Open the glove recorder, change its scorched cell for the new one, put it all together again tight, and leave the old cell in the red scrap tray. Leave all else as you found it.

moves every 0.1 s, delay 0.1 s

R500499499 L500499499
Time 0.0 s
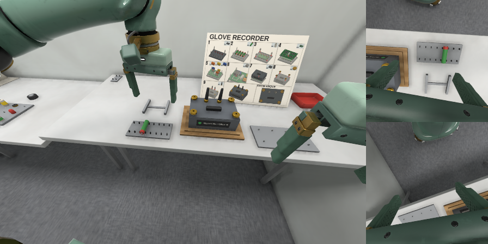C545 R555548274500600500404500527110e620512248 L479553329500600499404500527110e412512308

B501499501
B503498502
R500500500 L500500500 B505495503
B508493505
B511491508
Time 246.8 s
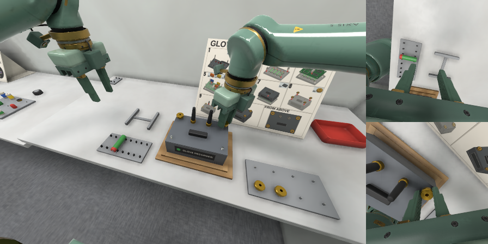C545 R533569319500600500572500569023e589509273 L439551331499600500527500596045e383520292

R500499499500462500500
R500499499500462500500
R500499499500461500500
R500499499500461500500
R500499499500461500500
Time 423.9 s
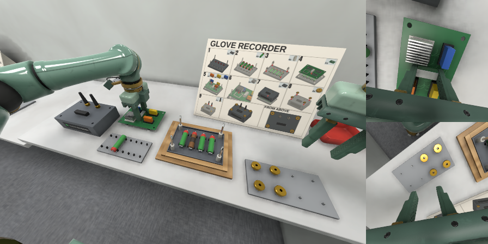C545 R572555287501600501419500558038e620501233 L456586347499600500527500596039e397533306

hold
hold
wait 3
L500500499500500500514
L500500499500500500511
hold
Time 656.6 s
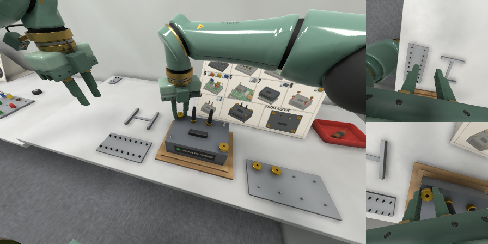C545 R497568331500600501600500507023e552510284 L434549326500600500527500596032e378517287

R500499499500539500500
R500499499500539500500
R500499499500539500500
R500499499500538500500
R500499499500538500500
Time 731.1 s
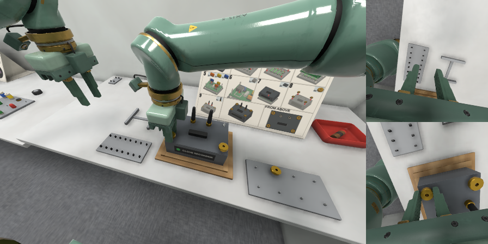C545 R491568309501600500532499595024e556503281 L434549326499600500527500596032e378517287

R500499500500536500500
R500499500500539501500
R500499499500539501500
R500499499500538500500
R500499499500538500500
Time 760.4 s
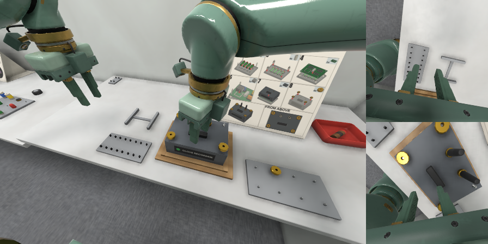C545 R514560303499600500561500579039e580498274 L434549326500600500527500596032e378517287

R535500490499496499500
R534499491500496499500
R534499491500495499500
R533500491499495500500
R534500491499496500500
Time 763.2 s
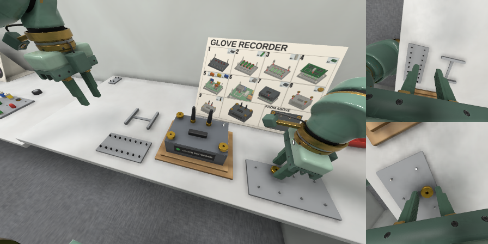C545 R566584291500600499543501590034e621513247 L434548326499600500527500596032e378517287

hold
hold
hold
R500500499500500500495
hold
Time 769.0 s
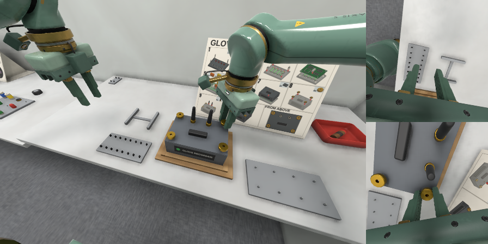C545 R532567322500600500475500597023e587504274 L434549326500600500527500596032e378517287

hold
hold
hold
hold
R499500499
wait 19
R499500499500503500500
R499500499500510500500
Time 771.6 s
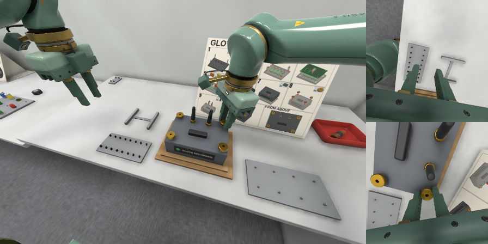C545 R532567321500600500475500597023e587504274 L434549326499600500527500596032e378517287

R499500499500514500500
R500500499500515500500
R500500499500515500500
R499500499500515500500
R499500499500515500500
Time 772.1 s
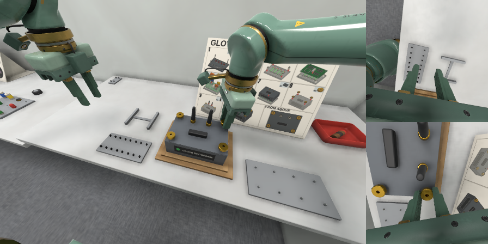C545 R532567321500600500501500600023e587504274 L434549326499600500527500596032e378517287

R499500499500515500500
R499500499500515500500
R500500499500515500500
R500500499500516500500
R500500499500516500500
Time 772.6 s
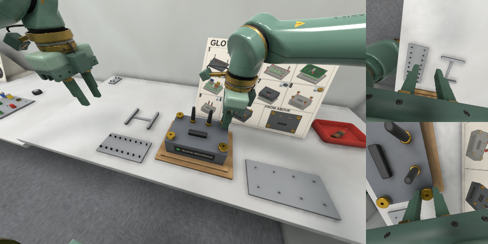C545 R532567321500600500530500595023e587504274 L434549326499600500527500596032e378517287

R499500499500515500500
R499500499500515500500
R499500499500515500500
R500500499500515500500
R499500499500515500500
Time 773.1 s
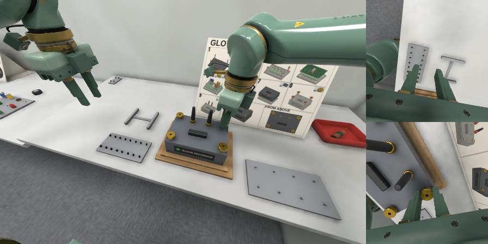C545 R532567321500600500557500582023e587504274 L434549326499600500527500596032e378517287

R499500499500515500500
R499500500500511500500
hold
hold
R499500499500503500500
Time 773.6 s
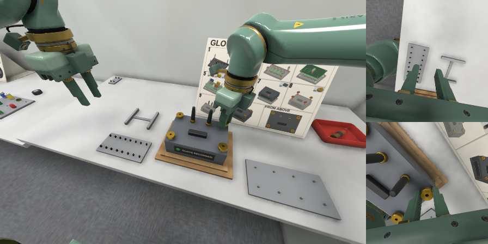C545 R532568321500600500571500570023e587505275 L434549326499600500527500596032e378517287

R499500499500516500500
R499500499500529500500
R499500500500535501500
R499500500500536501500
R499500500500537500500
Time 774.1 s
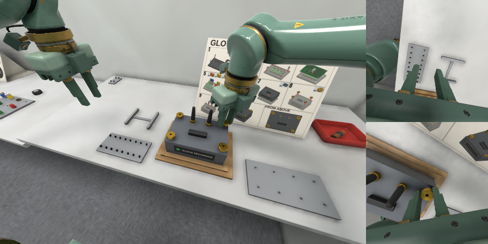C545 R532568321500600500597500526023e587505275 L434549326499600500527500596032e378517287

R499500500500537500500
R499500500500536501500
R499500500500536501500
R499500500500537500500
R499500500500537500500
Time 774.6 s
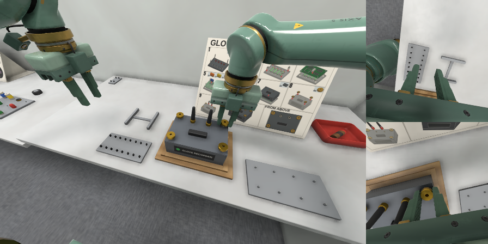C545 R532568321500600500593500464023e587506275 L434549326499600500527500596032e378517287

R499500500500537501500
R499500500500536501500
R499500500500536500500
R499500500500537500500
R499500500500537500500
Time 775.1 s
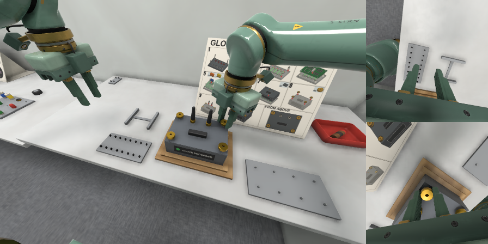C545 R532568321500600500547500412023e587507276 L434549326499600500527500596032e378517287

R499500500500536500500
R500500500500536501500
R500500500500537500500
R500500500500537500500
R499500500500536500500
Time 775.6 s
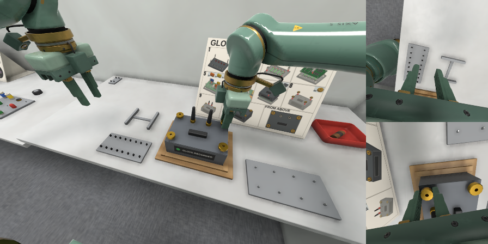C545 R532568321500600500478500402023e588509276 L434549326499600500527500596032e378517287

R499500500500534500500
R499500500501521501500
R499500500501507500500
R499500500500501500500
hold
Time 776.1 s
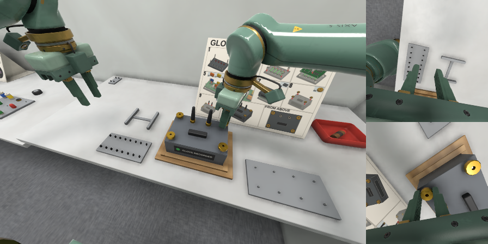C545 R531568322500600500442500419023e588510276 L434549326499600500527500596032e378517287

R500499500500500500514
hold
hold
R500500499
hold
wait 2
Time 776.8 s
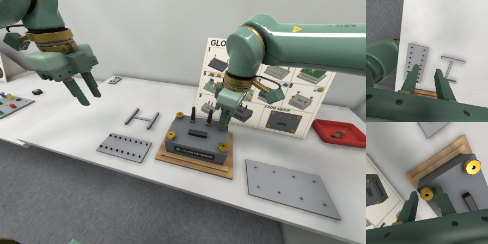C545 R532568322500600500442500419037e588510276 L434549326499600500527500596032e378517287

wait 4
R500499499500493500500
R500499499500481500500
R500499499500472500500
R500500499500470500500
R500500499501470500500
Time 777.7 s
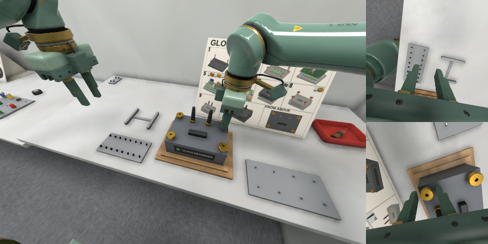C545 R532568321500600500470500405037e588509276 L434549326499600500527500596032e378517287

R500499499501470500500
R501499499500470500500
R501499500500470500500
R500499500500470500500
R500499500500470499500
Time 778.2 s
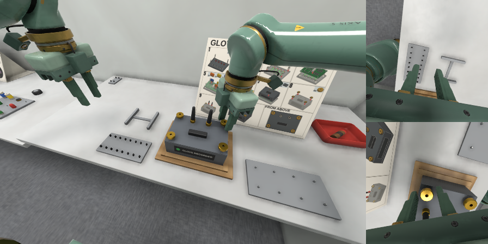C545 R532568321499600500533501406037e588508276 L434549326499600500527500596032e378517287

R500500500500470500500
R500500500500470500500
R500500499500470500500
R499499499501470500500
R500499499501471500500
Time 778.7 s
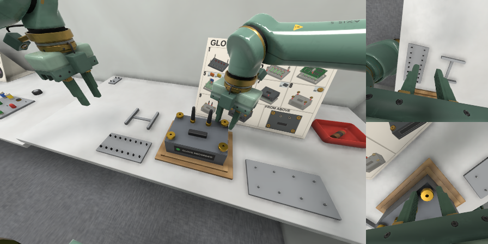C545 R532568321499600500579501439037e588507275 L434549326499600500527500596032e378517287

R500499499500471500500
R500499499500470500500
R500499499500470500500
R500499499500470500500
R500499500500470500500
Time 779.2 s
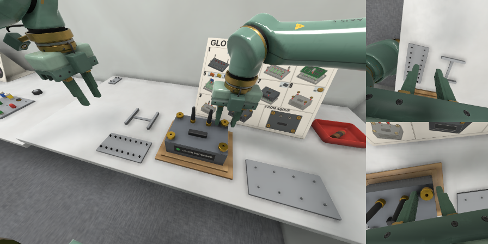C545 R532568321499600500600501492037e588506275 L434549326499600500527500596032e378517287

R500500500500470500500
R500500500500470500500
R500500499500470500500
R500499499500470500500
R500499499500470500500
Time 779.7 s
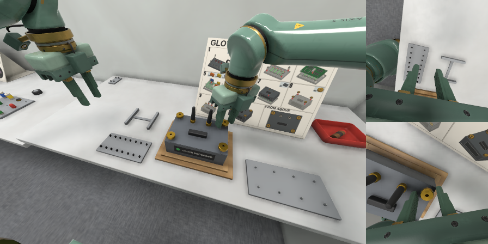C545 R532568321500600500587501549037e588506275 L434549326499600500527500596032e378517287

R500499500501470500500
R500500499501470500500
R500500499500477500500
hold
R499499500500498500500
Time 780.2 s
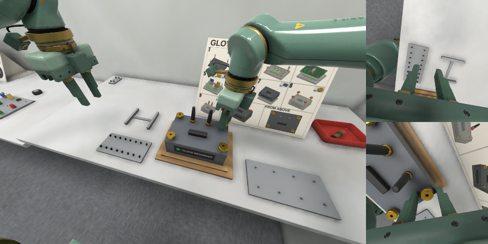C545 R532568321500600500558500581037e588505275 L434549326499600500527500596032e378517287

hold
R500499499
hold
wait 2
R500499500500500500496
hold
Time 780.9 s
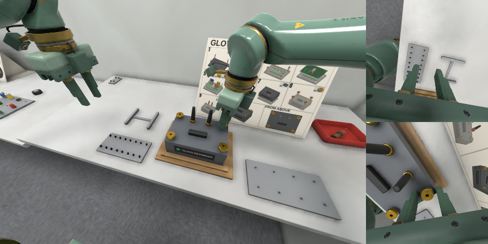C545 R532568321500600500558500581033e587505275 L434549326499600500527500596032e378517287

R500500499500500500496
hold
R500499499500500500496
hold
R500499500500500500496
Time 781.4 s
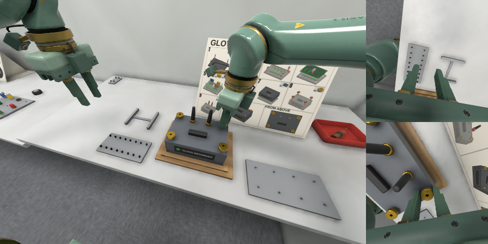C545 R532568321500600500558500581025e587505275 L434549326499600500527500596032e378517287

hold
R500500499500500500496
hold
hold
hold
hold
hold
hold
hold
R500499500
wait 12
R500499499500509500500
R500500499500525500500
R500500499500535500500
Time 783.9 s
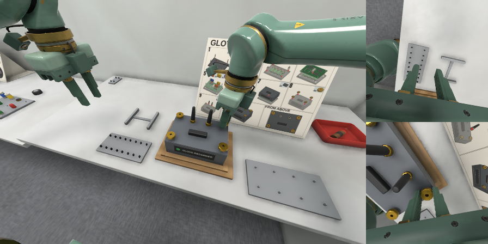C545 R532568321500600500563500578023e587505275 L434549326499600500527500596032e378517287

R500500499500538500500
R500500499500539500500
R500500499500539500500
R500500499500539500500
R500499499500539500500
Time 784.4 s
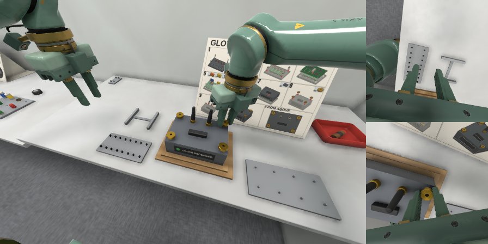C545 R532568321500600500599500510023e588506275 L434549326499600500527500596032e378517287

R500499499500539500500
R500499499500538500500
R500499499500538500500
R500499499500539500500
R500499499500539500500
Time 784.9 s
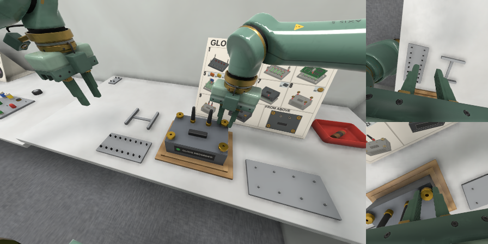C545 R532568321500600500584500446023e588507275 L434549326499600500527500596032e378517287

R500499499500539500500
R500499499500539500500
R500499500500539500500
R500499500500539500500
R500499499500538500500
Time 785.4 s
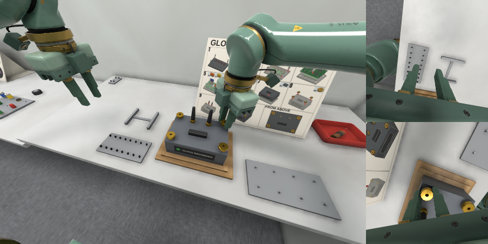C545 R532568321500600500517500401023e588509276 L434549326499600500527500596032e378517287

R500499499500538500500
R500499499500539500500
R500499499500539500500
R500499499500530500500
R500499499500514500500
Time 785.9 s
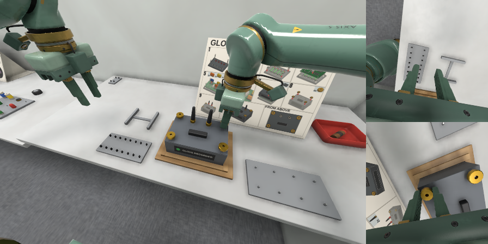C545 R532568321500600500452500412023e588510276 L434549326499600500527500596032e378517287

hold
hold
R500499499500500500515
R500499499500500500513
hold
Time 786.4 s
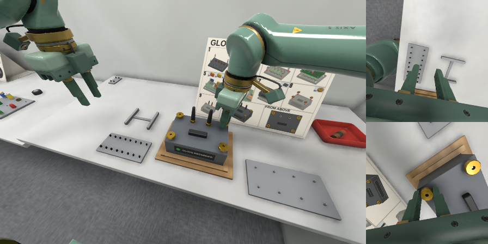C545 R532568321500600500442500419037e588511277 L434549326499600500527500596032e378517287

hold
hold
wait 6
R500500500500493500500
R500500500500481500500
R500499499500473500500
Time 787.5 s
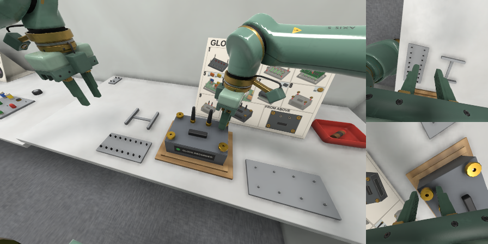C545 R532568322500600500453500412036e588511277 L434549326499600500527500596032e378517287

R500499499500470500500
R500499500500469500500
R500500500500470500500
R500500499501470500500
R500499499501470500500
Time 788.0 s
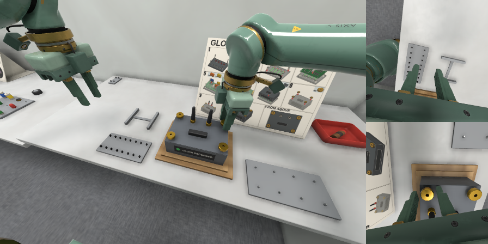C545 R532568321500600500504500400036e588509276 L434549326499600500527500596032e378517287

R500499499500470500500
R500499500500470500500
R500499500500470500500
R500499499500470500500
R500499499500470500500
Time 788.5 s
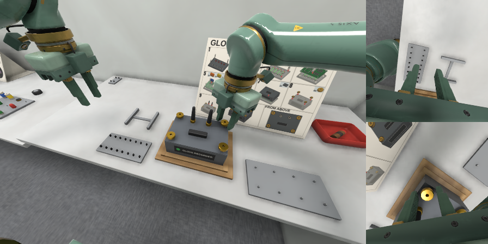C545 R532568321500600500558500419036e588508276 L434549326499600500527500596032e378517287

R500500500500470500500
R500500500501470500500
R500499500501470500500
R500499499500471500500
R500500499500471500500
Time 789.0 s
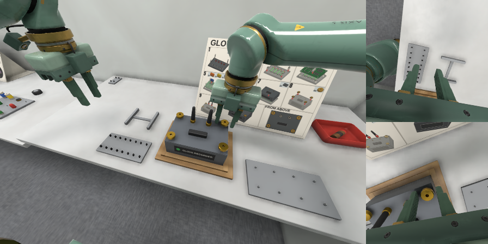C545 R532568321500600501593501464036e588507275 L434549326499600500527500596032e378517287

R500500500500470500500
R500499500500470500500
R500499499500470500500
R500499499500470500500
R500499500501470500500
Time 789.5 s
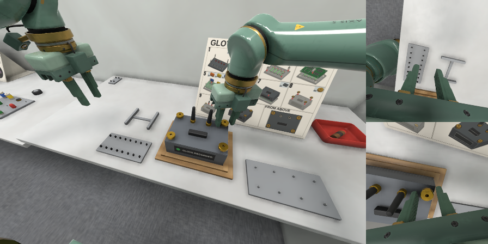C545 R532568321499600500596501527036e588507275 L434549326499600500527500596032e378517287

R500499500501470500500
R500499499500470500500
R499499499500470500500
R499500499500470500500
R500500499500477500500
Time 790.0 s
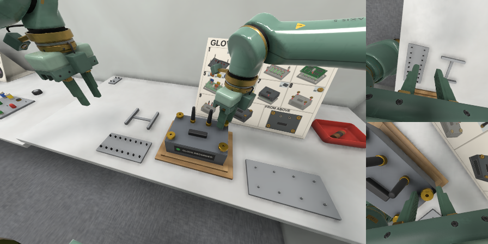C545 R532568321499600500570500572036e588506275 L434549326499600500527500596032e378517287

R501499499500490500500
R501499499500498500500
hold
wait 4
R499500500500500500496
hold
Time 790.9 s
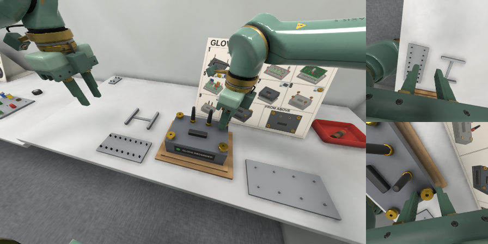C545 R532568321499600500558500581036e588506275 L434549326499600500527500596032e378517287

R500499499500500500496
R500499499500500500496
R500499499500500500496
R500500500500500500496
R500500500500500500496
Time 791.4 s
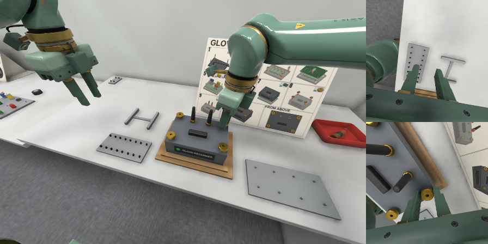C545 R532568321499600500558501581024e588506275 L434549326499600500527500596032e378517287

R500499499500500500496
hold
R500499499500500500496
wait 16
R500499499500509500500
R500499499500525500500
R500499499500535500500
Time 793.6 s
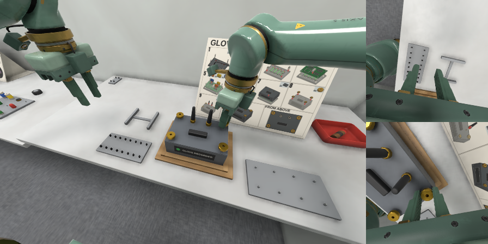C545 R532568321499600500572501569023e588506275 L434549326499600500527500596032e378517287

R500499499500538500500
R500499499500539500500
R500499499500539500500
R500499499500539500500
R500499499500538500500
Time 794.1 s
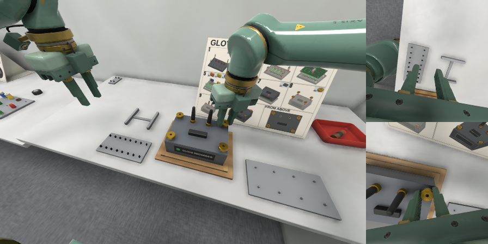C545 R532568321499600501600501510023e588507275 L434549326499600500527500596032e378517287

R500499499500538500500
R500499499500539500500
R500499499500539500500
R500499499500539500500
R500499499500539500500
